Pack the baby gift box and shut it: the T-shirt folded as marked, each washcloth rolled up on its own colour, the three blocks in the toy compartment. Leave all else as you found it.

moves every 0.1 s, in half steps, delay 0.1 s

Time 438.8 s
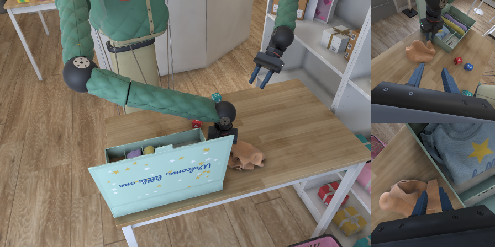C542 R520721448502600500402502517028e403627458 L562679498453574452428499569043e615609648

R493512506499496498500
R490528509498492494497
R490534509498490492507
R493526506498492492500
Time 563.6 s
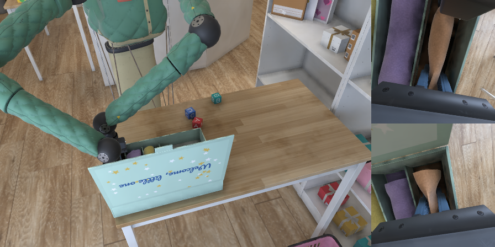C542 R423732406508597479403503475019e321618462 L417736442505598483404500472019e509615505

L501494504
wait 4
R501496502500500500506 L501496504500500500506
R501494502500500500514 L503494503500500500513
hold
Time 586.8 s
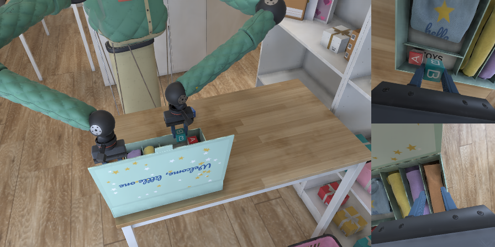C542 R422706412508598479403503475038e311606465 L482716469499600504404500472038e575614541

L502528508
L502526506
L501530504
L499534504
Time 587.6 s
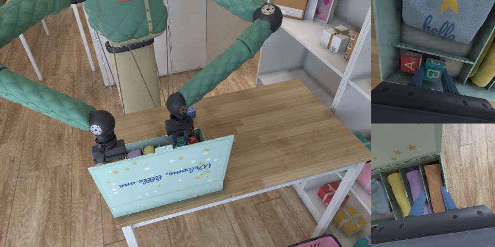C542 R422706412508598479403503475038e311606465 L482730469499600504404500472038e573623541

L501506502
L501500502500500500514
L501498504500500500506
hold
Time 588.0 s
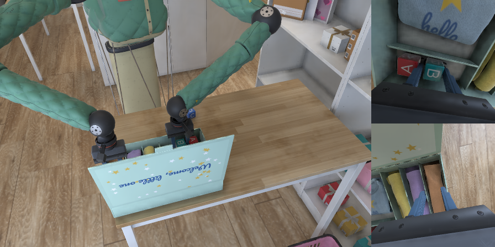C542 R422706412508598479403503475038e311606465 L482733469499600505404500472052e572624540

hold
hold
hold
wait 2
L501478502
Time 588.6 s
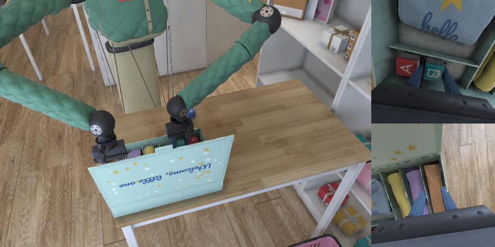C542 R422706412508598479403503475038e311606465 L482733469499600505404500472045e572624540

L501458502
L501448504
L502450506e501478496
L502446508e503474497
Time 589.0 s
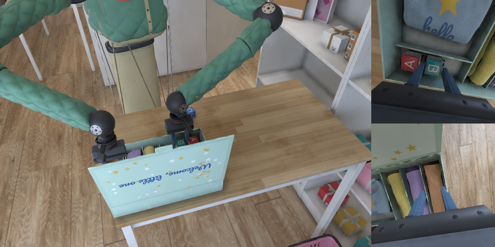C542 R422706412508598479403503475038e311606465 L482726469499600504404500472045e573620541

L501442510e506474500
L503450518e507480502
L507458525500498500517
L508478537500494500500
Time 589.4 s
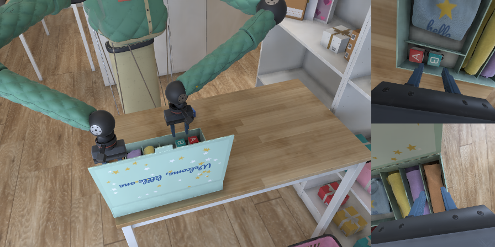C542 R422706412508598479403503475038e311606465 L482715471499600504404500472045e576613542

L510490551500490500500
L513498567500488500500
L516498579500488500500e528504534
L517496589500488500500e532500539
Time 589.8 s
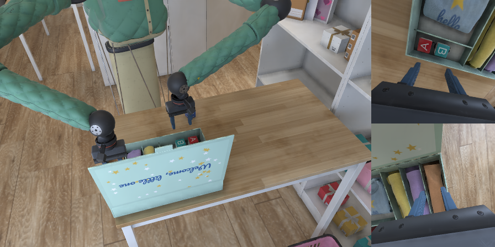C542 R422706412508598479403503475038e311606465 L484713481499600504406500466062e582612548

L517494591500488500500
L515494585500486500500
L516496581502486499500
L514504571502490499500
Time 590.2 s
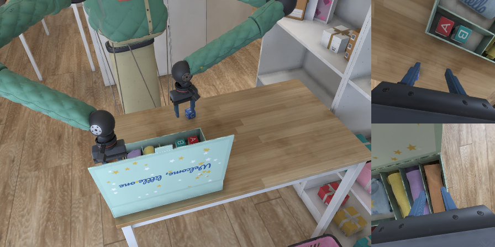C542 R422706412508598479403503475038e311606465 L488712500498600503410500457062e590612558

L512512565500494500500e522510533
L512522559500494500500e516514529
L512528557500494500500e514518527
L511536555500494500500
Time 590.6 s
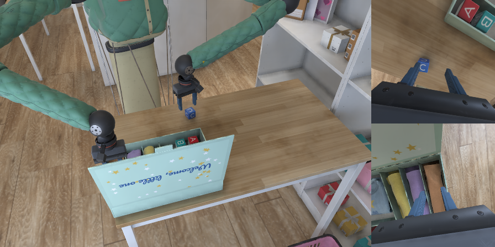C542 R422706412508598479403503475038e311606465 L490715514498600503413500451062e595614567

L510536549500494500500
L507522531
L503506512
hold
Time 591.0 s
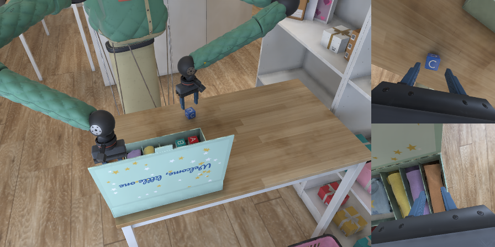C542 R422706412508598479403503475038e311606465 L492722523498600503415500448062e598619572

hold
L501524502
L501548502500500500496
L501552502e489528491
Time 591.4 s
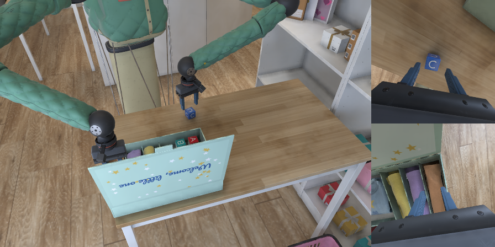C542 R422706412508598480403503475038e311606465 L492724523498600503415500448062e598620572

L502540501
L502528501
L501518502
L501506502
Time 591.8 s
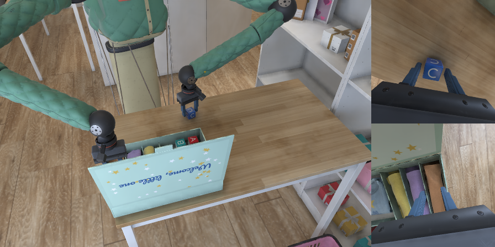C542 R422706412508598479403503475038e311606465 L493733523498600504415500448058e596626572

hold
L502498501500500500485
hold
L501498502
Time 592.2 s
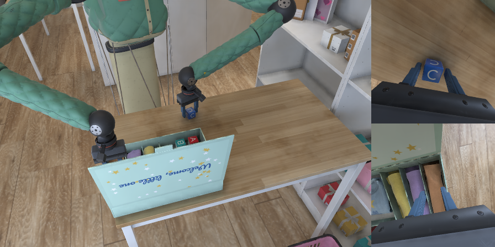C542 R422706412508598479403503475038e311606465 L493735523498600504415500448058e596626572

hold
L501498504500500500488
hold
hold
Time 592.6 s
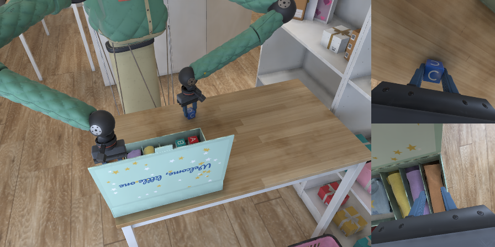C542 R422706412508598479403503475038e311606465 L493735523498600504415500448039e596626572

hold
L500472500500502500500
L499444496500502500490e505470495
L496434495500502500500e504462491
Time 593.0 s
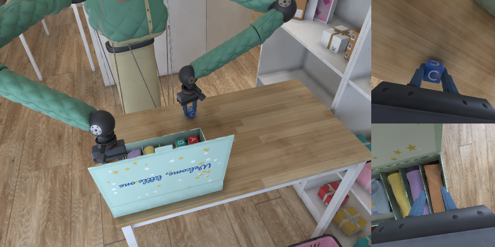C542 R422706412508598479403503475038e311606465 L493731522498600504414500449039e596626572

L496440493500504500500e503462489
L494448487
L493460483500504500500
L489468474500506500500
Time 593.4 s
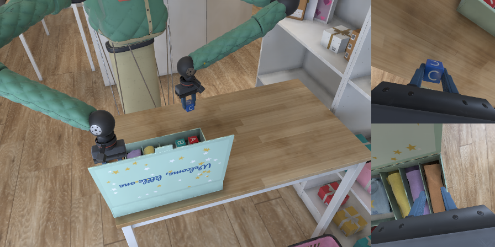C542 R422706412508598479403503475038e311606465 L491719520498600504413500450038e597618570

L483476463500508500500
L476480451500510500500
L472480437500510500500e466490445
L467478426498508501500e460490440
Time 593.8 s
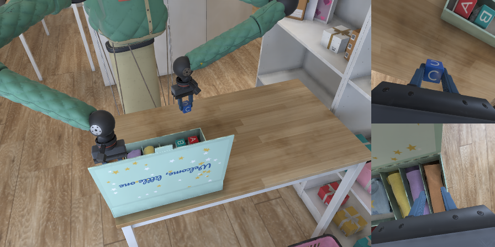C542 R422706412508598479403503475038e311606465 L486714508499600504410501457038e591614560

L465480420498508501500e456490438
L467484418500510500500
L469488419500510500500
L468492424498510501500
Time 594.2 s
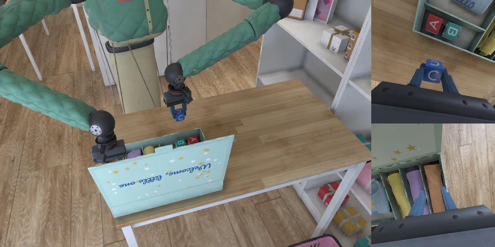C542 R422706412508598480403503475038e311606465 L480711492499600505407501462038e584612551

L468494432498508501500
L473498441498506501500e454506455
L478502450498506501500e460504461
L481508453498506501500
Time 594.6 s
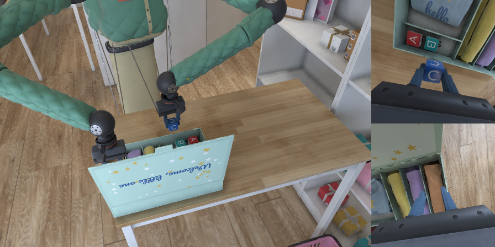C542 R422706412508598479403503475038e311606465 L474711477499600504405500468038e575612541

L482514457500504500500
L485520461500504500500
L488522466498504501500
L492512479
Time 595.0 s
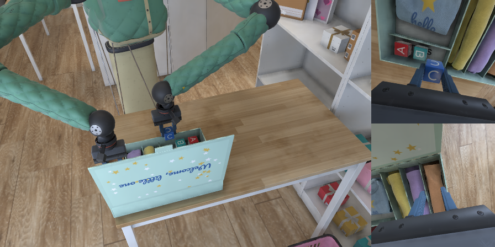C542 R422706412508598479403503475038e311606465 L470715468499600505404500471038e568615535

L498500494
L501496502500500500500
hold
L501500504
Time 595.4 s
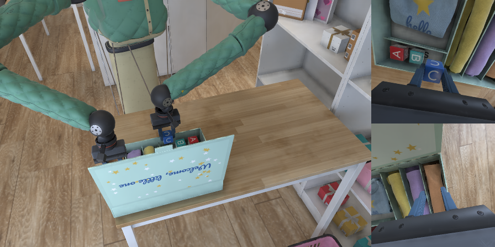C542 R422706412508598479403503475038e311606465 L469716466499600504404500472038e566616533

L501510504
L501520502
L501524502
L501526504
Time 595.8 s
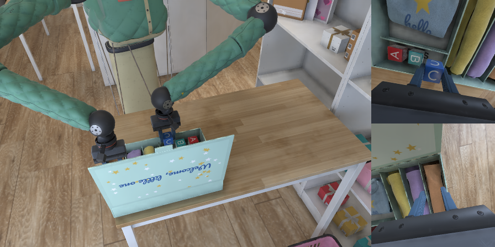C542 R422706412508598479403503475038e311606465 L469720466499600504404500472038e566618533

L501530504e486522494
L501536502e483522492
L501536502
L501536502
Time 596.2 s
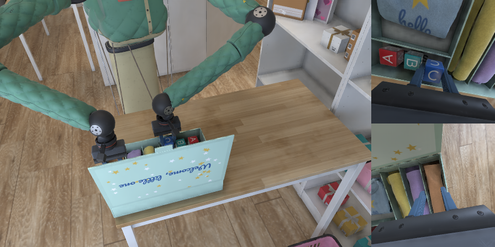C542 R422706412508598479403503475038e311606465 L469727466499600504404500472038e564621533

L501528502
L501520504500500500508
hold
L501500504500500500514
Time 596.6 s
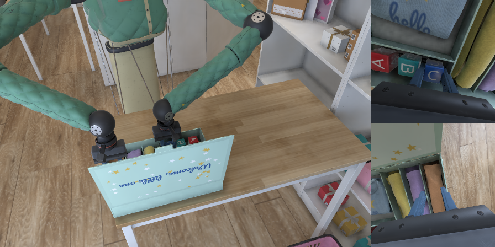C542 R422706412508598479403503475038e311606465 L469734466499600505404500472038e563626533

L501498502500500500505
hold
hold
L501498502
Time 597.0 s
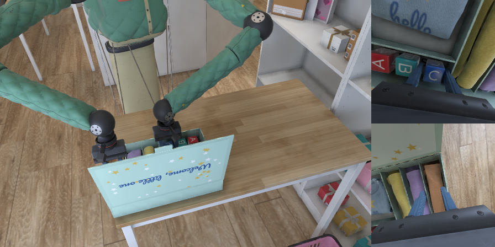C542 R422706412508598479403503475038e311606465 L469734466499600505404500472044e563626533

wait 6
L501496504
hold
hold
hold
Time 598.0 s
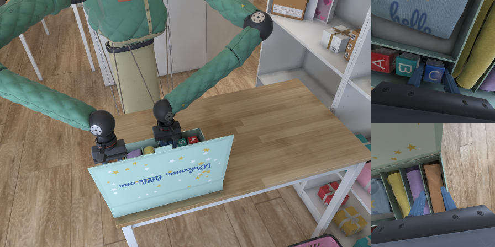C542 R422706412508598479403503475038e311606465 L469733466499600505404500472044e563626533

R490486524 L501478502
R479478543 L501460502
R473474551e475492513 L501448502e503474495
R473474553e475492513 L501446504498502501500
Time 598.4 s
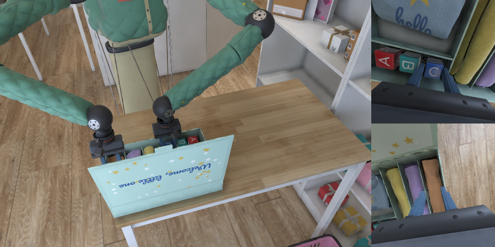C542 R419704418508597479403503475038e307605467 L469728466499600505404500472044e564624533

R472478556e475498515 L501444502498504501500
R471486560e471498516 L500442500498508499500
R471488560 L498440499499510498500
R469490561 L497436497498510499500
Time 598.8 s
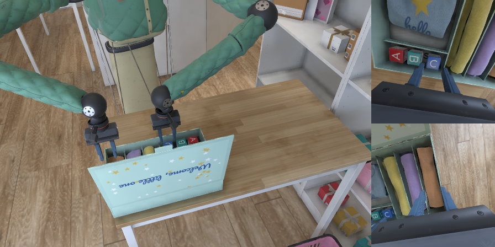C542 R413700430509597479403503475038e299602471 L469717466500600503403500476044e566616533

R469492561 L498430492495520497500
R468496565 L500432492495530495500
R469498567e474500520 L500430485492534494500e492454488
R466498565e472498520 L498432480492534494500e488454487
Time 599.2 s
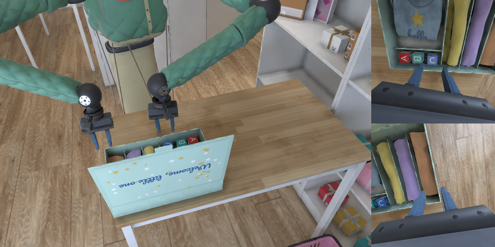C542 R406699443509597479403503475038e290603477 L469703463502600500400502492044e567608533

R467496567e471502523 L501430473492536494500e486456487
R467496567e470506525 L503432468492536494500e487462489
R466496572e470504527 L504428462490536493500e485460490
R465496574 L501426460490534493500e484464488
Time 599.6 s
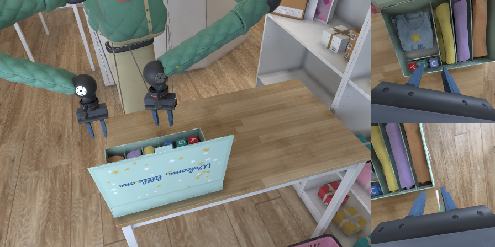C542 R399699456509597479403503475038e282603484 L469688456506600492402507519044e566597531

R465496576 L502424456492534494500e485460490
R468496571 L503430458492532494500
R481496545 L503454474495520497500
R494496516 L502480491
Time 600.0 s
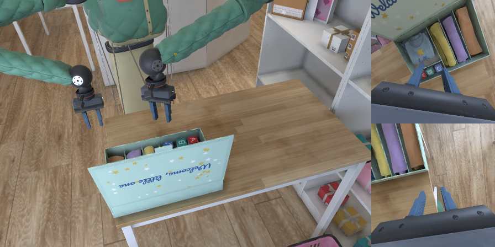C542 R391699471509597479403503475038e273604492 L469673446508598484410514541044e564587530

R503498503
hold
hold
hold
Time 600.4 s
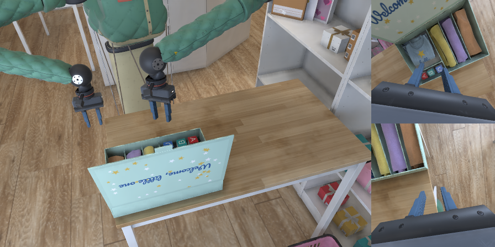C542 R391699472508598479403503475038e273604493 L470673446507599484410513542044e564586530

R499498504 L500496506
R499498502 L500496506
hold
R501498502
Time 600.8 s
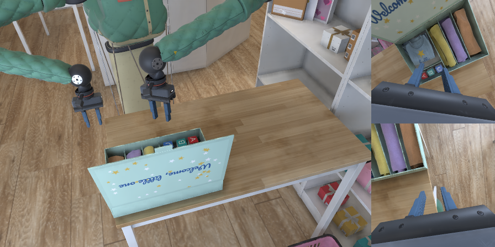C542 R391699472508598479403503475038e272604493 L469673446507598484410513542044e564586530

hold
hold
L500472485498514494500
L502446468495526491500
L501436460495532491500
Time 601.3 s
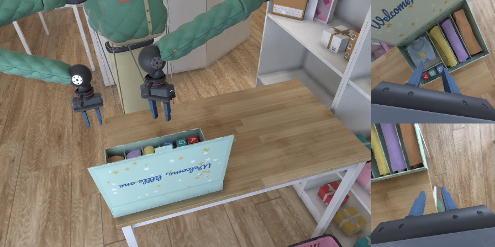C542 R391699472508598479403503475038e272604493 L469669443509598483414516548044e564585530

L503444460497532490500e475474484
L504446455497532490500e472474483
L504450453495530491500
L505454451495532491500
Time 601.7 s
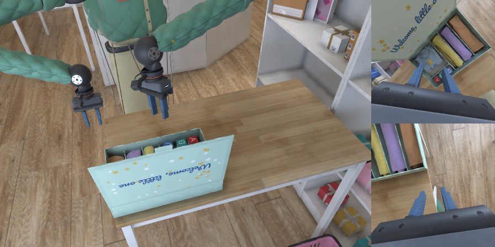C542 R391699472508598479403503475038e273604493 L470658433511597478429523566044e560577528

L505458451495530491500
L507462452498526492500
L509464452500524492500
L511468449500522494500e462498475
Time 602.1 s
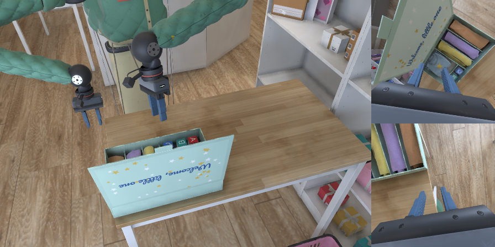C542 R391699472508598479403503475038e273604493 L471649422512596474446528579044e556574526

L509468443500522494500
L510470441500522494500
L511474437498522492500
L513478434498522492500e447516465
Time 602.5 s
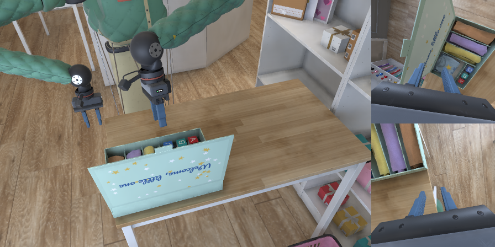C542 R391699472508598479403503475038e273604493 L473643408512596473462529588044e550572522

L514480438500520494500e448516469
L511486464499512496500e459514474
Le477512486
hold
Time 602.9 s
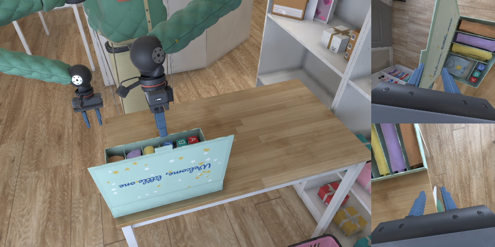C542 R391699471508598480403503475038e273604493 L475641397513595472473530591044e543573518

L502496506
L501496502500500500500
L501494487505500503500
L503490474509500504500
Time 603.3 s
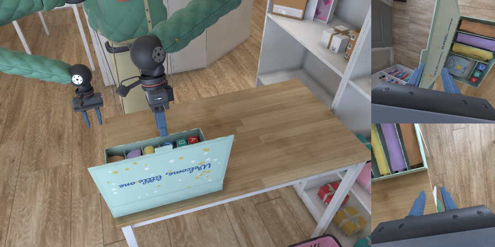C542 R391699472508597479403503475038e273604493 L475640397512595472473530591044e543573518

L505492472511500503500
L504494476511500503500
L503494482511500503500
L505496488511500503500
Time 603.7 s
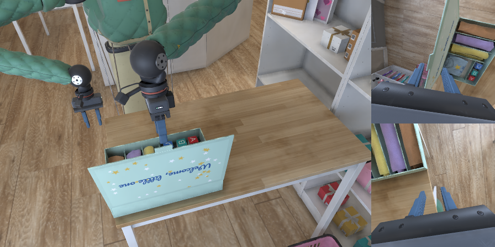C542 R391699471508598480403503475038e273604493 L476640390510598481473521594044e536576514

L505504495507500502500
L503516497504500501500
L500528500e464528483
L500536500502500501500e467532484
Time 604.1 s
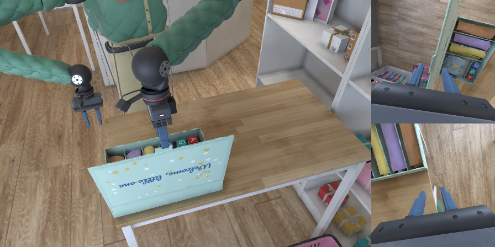C542 R391699472508598479403503475038e273604493 L476642388508599486472516595044e531579512

L502532501
L502522501502500499500
L502510501
hold
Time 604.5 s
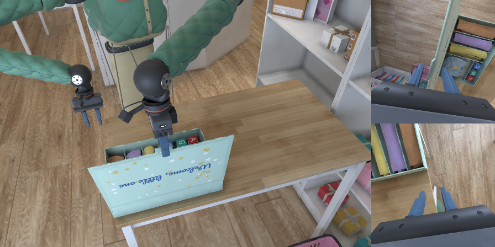C542 R391699472508598479403503475038e273604493 L476649388508599488472514595044e530582511

hold
L500496506500500500488
hold
L501496504
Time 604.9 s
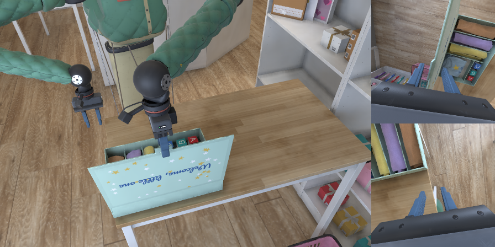C542 R391699472508598479403503475038e273604493 L476649388508599488472514595040e529583511

hold
L501496504500500500488
hold
L501496504
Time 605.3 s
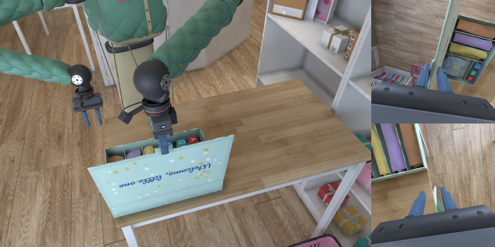C542 R391699472508598479403503475038e273604493 L476649388508599488472514595020e529583511

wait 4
L503496503
hold
hold
hold
L499496513498500501500
L498494521496500499500
L495492528494500500500
